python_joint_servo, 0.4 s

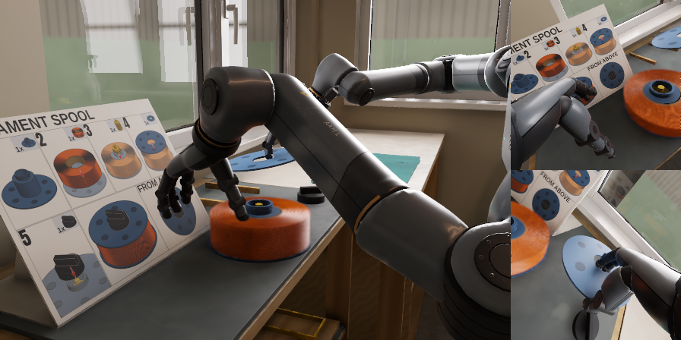R joints 54 76 -56 127 55 -66 60, 563 -170 125, -3 1 -100, 98 17 -2, 58, tips 17 13 123, 27 88 124, 6 87 125, -14 43 57. L joints 16 55 -6 122 62 -76 34, 555 241 132, -5 -30 -95, -99 17 0, 96, tips 17 13 122, 29 -106 123, 6 -107 125, -18 -107 121. Torso joints 577. Camera 212 872 361, 38 -90 -23, -92 -39 -1
right.servo_j([0.938, 1.323, -0.984, 2.217, 0.955, -1.145, 1.045])
right.gripper.move(0.058)
right.move_thumb(0.017, 0.013, 0.123)
right.move_index(0.027, 0.088, 0.124)
right.move_middle(0.006, 0.087, 0.125)
right.move_ring(-0.014, 0.043, 0.057)
left.servo_j([0.276, 0.961, -0.103, 2.135, 1.085, -1.324, 0.587])
left.gripper.move(0.096)
left.move_thumb(0.017, 0.013, 0.122)
left.move_index(0.029, -0.106, 0.123)
left.move_middle(0.006, -0.107, 0.125)
left.move_ring(-0.018, -0.107, 0.121)
torso.move(0.577)

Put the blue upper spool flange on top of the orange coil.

right.servo_j([0.969, 1.322, -0.988, 2.348, 0.953, -1.230, 1.164])
right.gripper.move(0.043)
right.move_thumb(0.018, 0.024, 0.123)
right.move_index(0.028, 0.080, 0.124)
right.move_middle(0.005, 0.081, 0.125)
right.move_ring(-0.013, 0.043, 0.057)
left.servo_j([0.281, 0.963, -0.099, 2.136, 1.089, -1.329, 0.589])
left.move_thumb(0.017, 0.012, 0.122)
left.move_middle(0.006, -0.106, 0.124)
left.move_ring(-0.018, -0.106, 0.121)
torso.move(0.574)
